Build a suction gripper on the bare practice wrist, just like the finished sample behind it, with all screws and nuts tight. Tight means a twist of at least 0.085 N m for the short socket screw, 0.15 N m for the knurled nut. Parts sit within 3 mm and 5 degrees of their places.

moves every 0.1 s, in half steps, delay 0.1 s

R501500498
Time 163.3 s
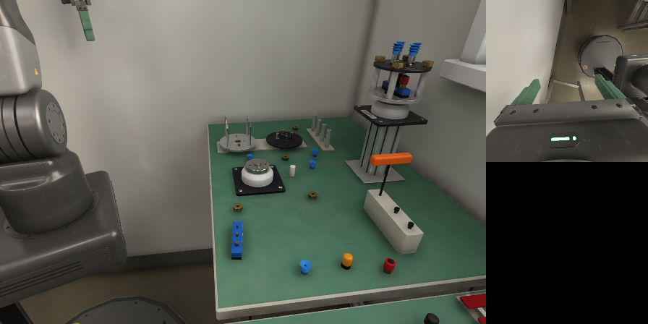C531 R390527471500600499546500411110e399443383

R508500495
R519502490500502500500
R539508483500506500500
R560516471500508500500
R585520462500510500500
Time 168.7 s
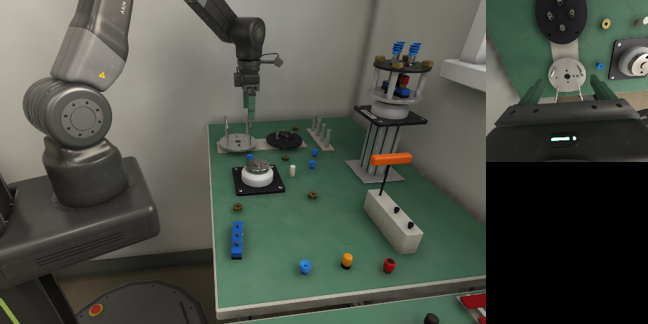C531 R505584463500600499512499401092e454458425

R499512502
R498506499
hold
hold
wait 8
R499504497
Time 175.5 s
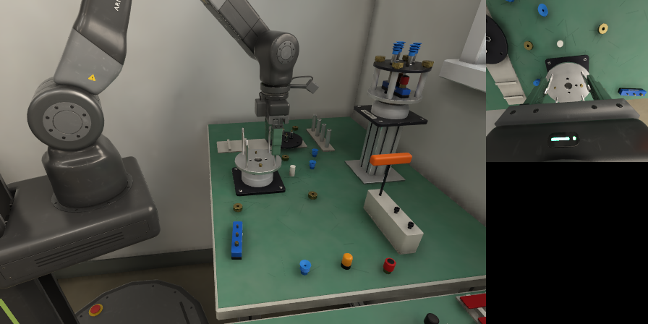C531 R519586412499600499511499401077e464454402

R496508499
R497510497
R495512496
hold
hold
hold
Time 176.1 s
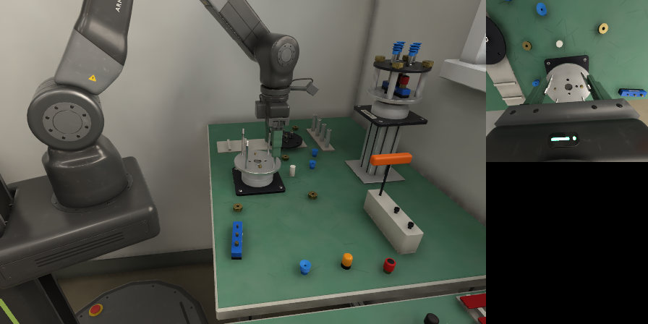C531 R519587412499600499511499401078e464455403

R498502499
hold
R498504499500500500514
hold
R497504501
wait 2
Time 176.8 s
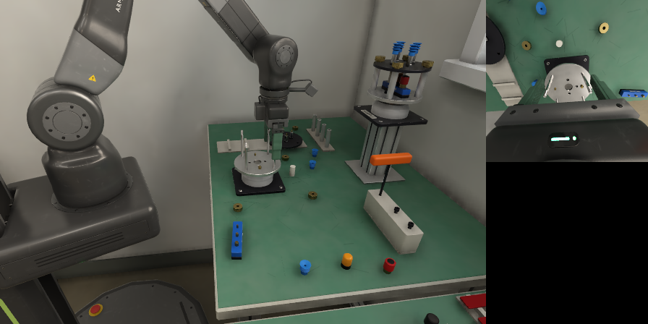C531 R519588412500600499511499401091e465455403

hold
R498486499
R497468501
R497442501
R497416501500498500500
R504394495500494500500
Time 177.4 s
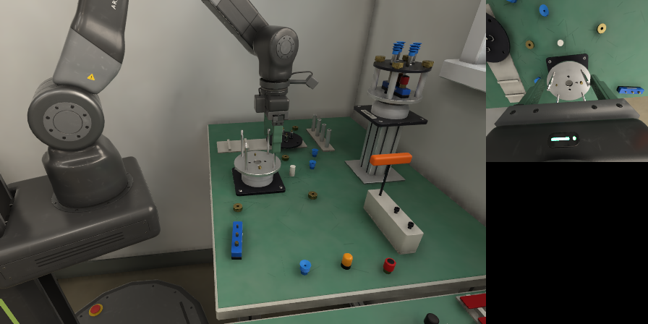C531 R519579412500600499512499401091e456450399

R515384484500486500460
R540396464500470500460
R566418446500454500460
R581452433500442500500
R586482426500434500460
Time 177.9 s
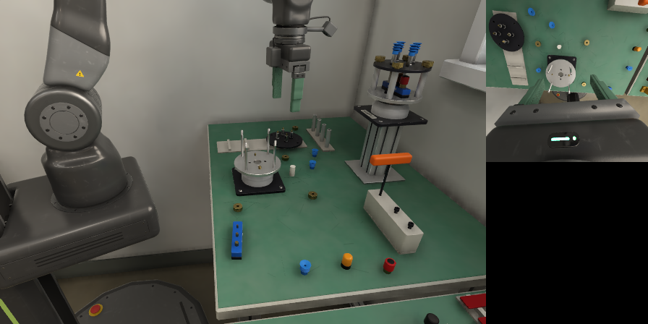C531 R530552404500600500539500408070e452447391

R589508425500432500462
R589524423498432499500
R587536424498432499500
R583542427498434499500
R581554428499436497500
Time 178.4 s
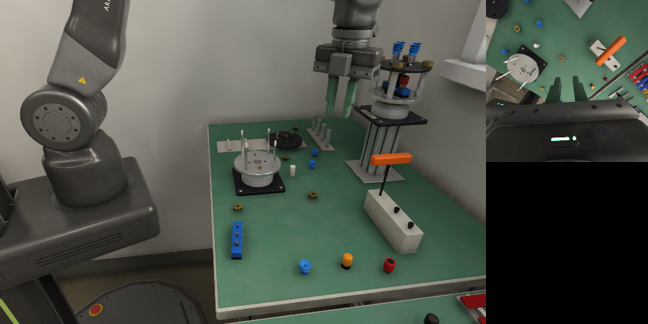C531 R554557383499600500586501449022e474457386

R580564430499438497500
R576576435501442498500
R569586443501448498500
R552590453499458497500
R537590465498470499500
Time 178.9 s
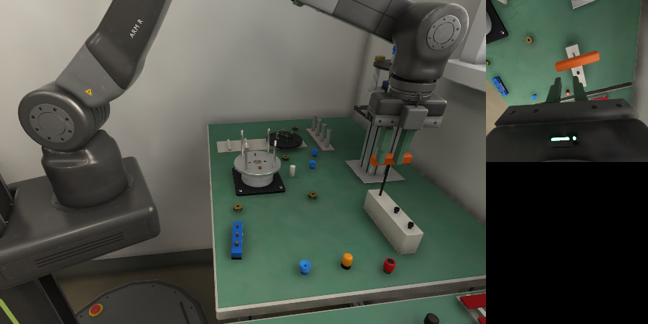C531 R575577365500600501600500501022e496476379

R519576479498484499500
R505558493499494497500
R500532500
R500516500
R500506500500500500500
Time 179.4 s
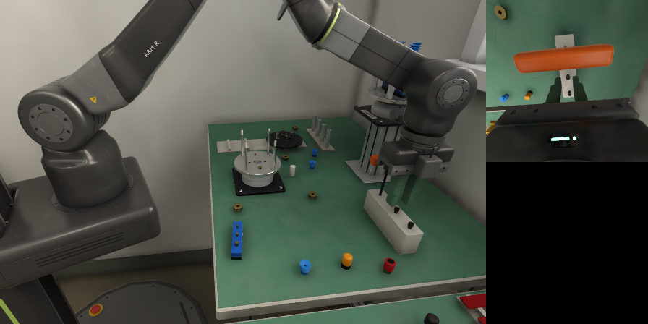C531 R579593361500600500599500512022e503484378

R499502502
hold
hold
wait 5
R497498503
hold
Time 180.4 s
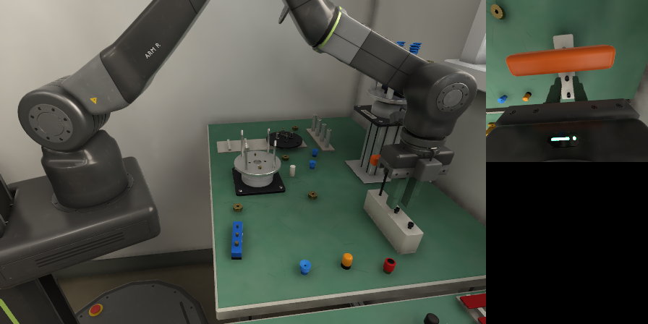C531 R579594362500600500599500512022e503484378

hold
hold
R497502501
R497508501
R497512501
R497512501500500500478
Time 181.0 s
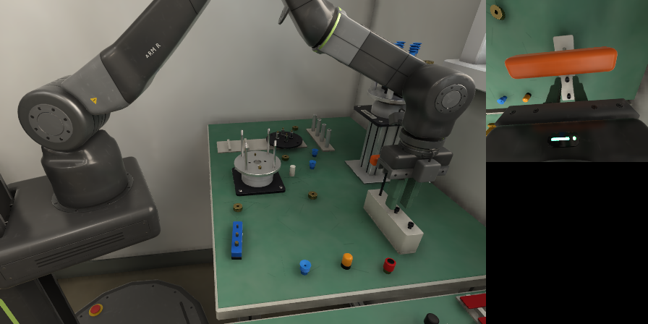C531 R579595362500600500599500512022e504485378

R499508502
R499502502
hold
R497498501
hold
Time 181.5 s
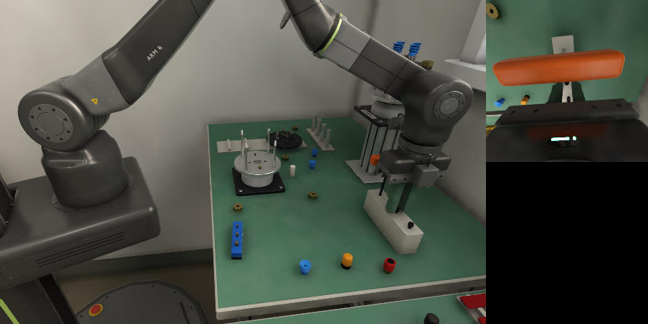C531 R580597362500600500599500512009e505486378

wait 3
R497494501
R497490501
R497484501
R497476501
R498460499
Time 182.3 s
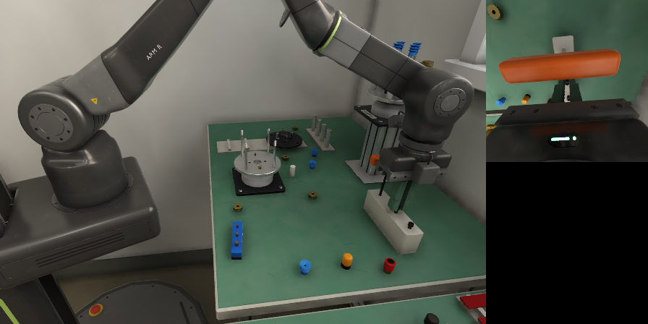C531 R580595362500600500599500512009e504484378

R496440499500498500500
R494414504500496500500
R489396513500490500500
R468394528500476500500
R443402543500460500500
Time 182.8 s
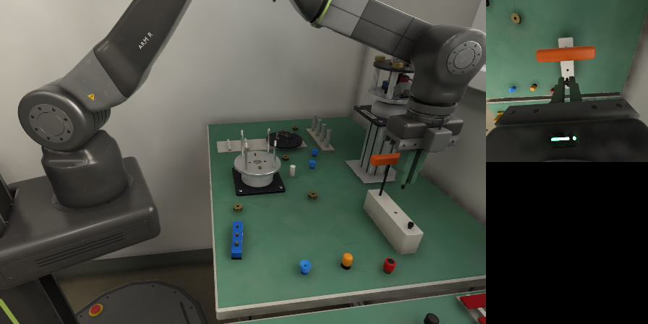C531 R578574364500600500598500518009e494473380

R425426557500446500500
R414452563500438500500
R410472568500434500500
R406480571499432502500
R406486573499432502500
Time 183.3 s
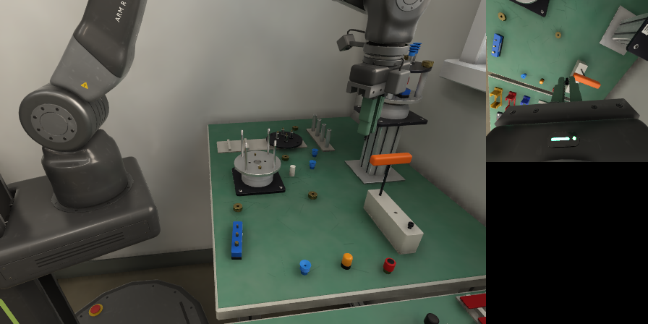C531 R556559380501600500574499567009e472456387

R408492574502432501500
R407500570502430501500
R405508569500430500500
R405520571500432500500
R411534571502436501500
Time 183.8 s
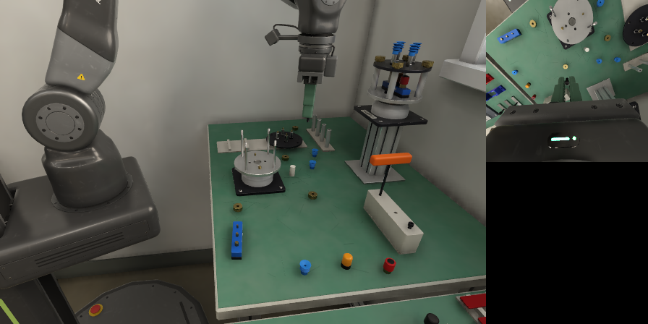C531 R531559400501600500517500599009e453448392

R425558561501446503500
R444582547501456503500
R468596528502472501500
R487596512501488498500
R495576502
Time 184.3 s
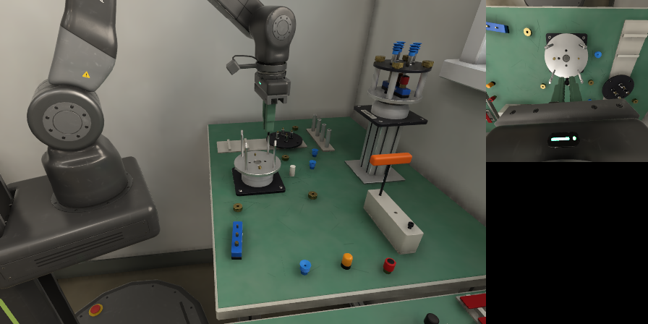C531 R516579413500600500476500597009e459452401

R496554499500500500500
R497530497
R497514497
R497506497
R497504497
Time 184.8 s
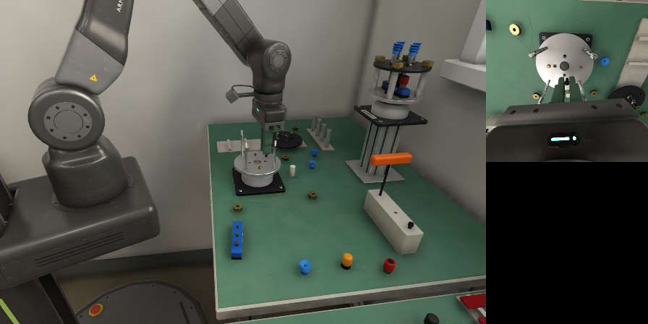C531 R515590413500600500475500597009e464455404

hold
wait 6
R499500497
hold
hold
hold
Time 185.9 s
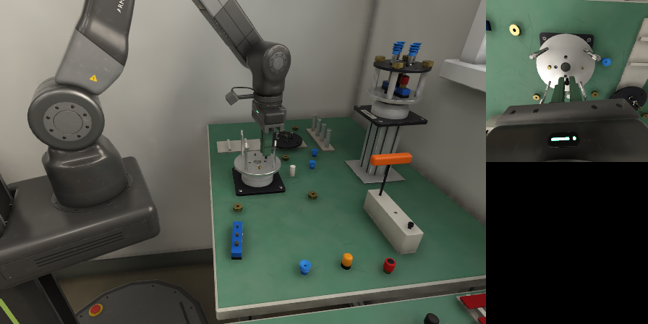C531 R515591412500600500475500597009e465455404

R498502495
R497504492
R496504494
R497504497
R499504497
R501504498
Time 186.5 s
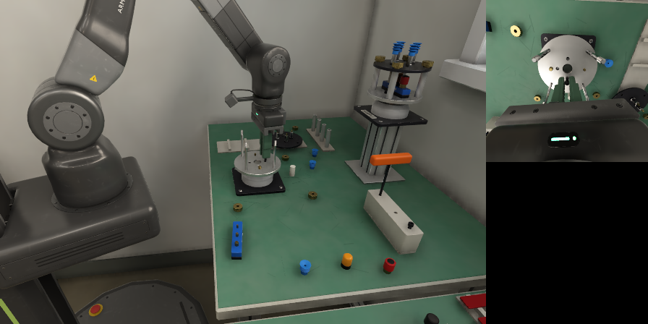C531 R515592411500600500475500597009e466456404

hold
R498500499
R499502497
R499504497
hold
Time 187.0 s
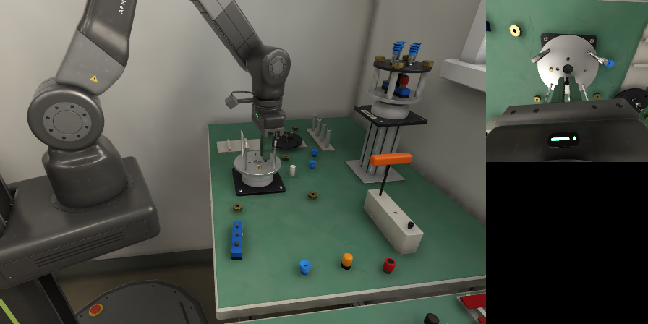C531 R515593411500600500475500597009e467456404

hold
hold
R498502499
R499504497
R499504497
R499504497
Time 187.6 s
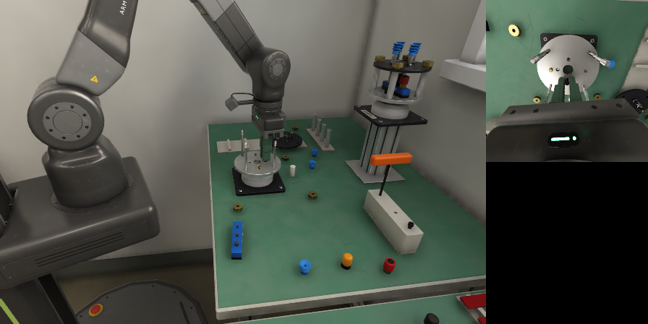C531 R515594411500600500475500597009e467457404

R498506499
R498508499
hold
hold
R498504499
R498498499
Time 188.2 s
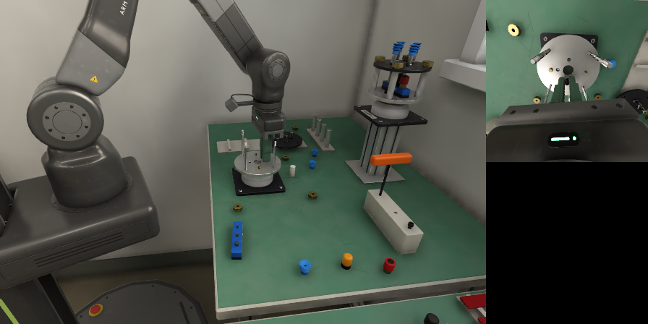C531 R515594411500600500475500597009e467457405

R498490499
R497480501
R498480499
R498486499
hold
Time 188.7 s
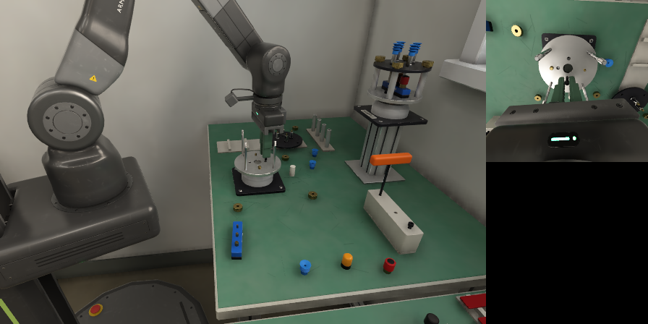C531 R515591411500600500475500597009e465455403

R498498499
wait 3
R498502499
R496504499
R496506500
R496504500
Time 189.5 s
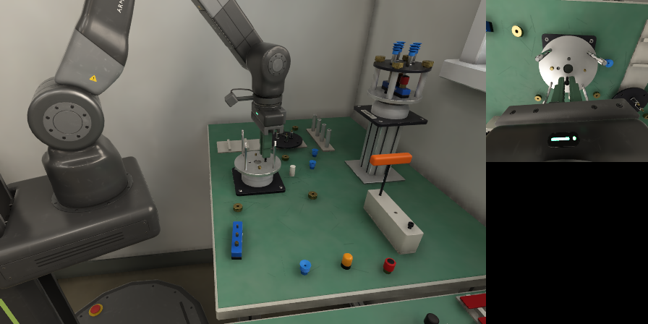C531 R515592411500600500475500597009e465455404

R498502499
R501502498
R500502500
hold
hold
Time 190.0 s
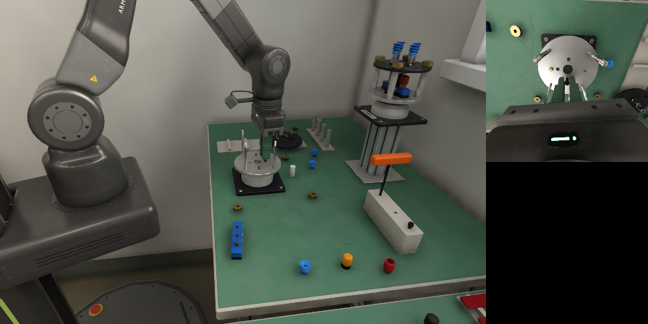C531 R515593411500600500475500597009e466456404

R496500499
hold
R501500498
R500500500
R499500502
R499502502
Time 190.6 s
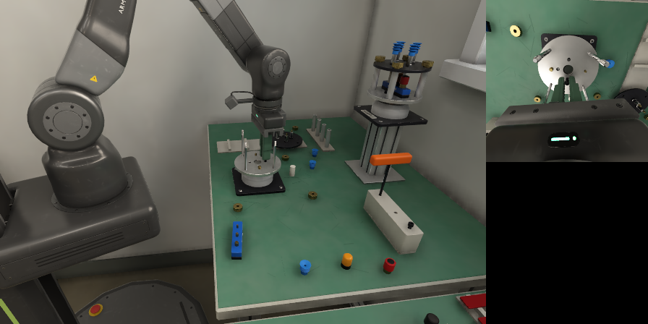C531 R515593411500600500475500597009e466456404

R498504499
hold
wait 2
R498500499
R499502497
R499504497
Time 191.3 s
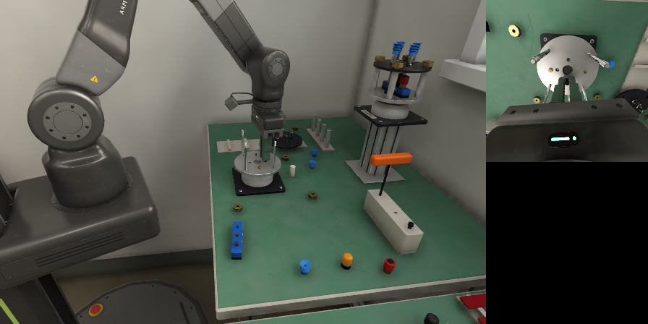C531 R515594411500600500475500597009e467457405

R500504500
R500504500
R500506500
hold
hold
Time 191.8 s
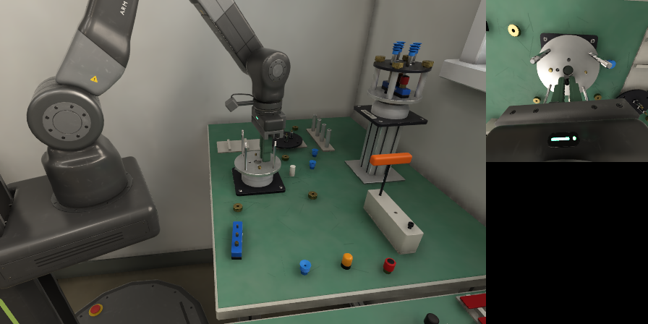C531 R515594411500600500475500597009e468457405

R498502499
R498498499
R496488499
R496480500
R496480499
R498486499
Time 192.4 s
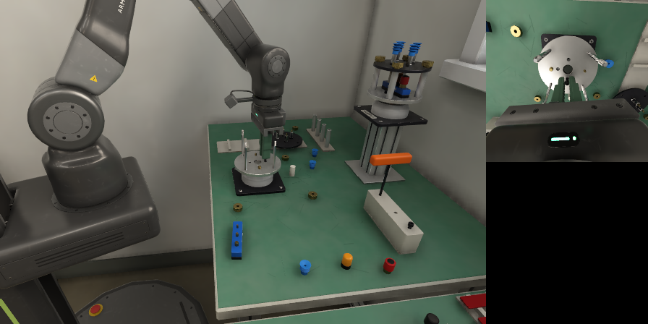C531 R515591411500600500475500597009e465455403

hold
hold
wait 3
R500502500
R500506500501500498500
R500506500
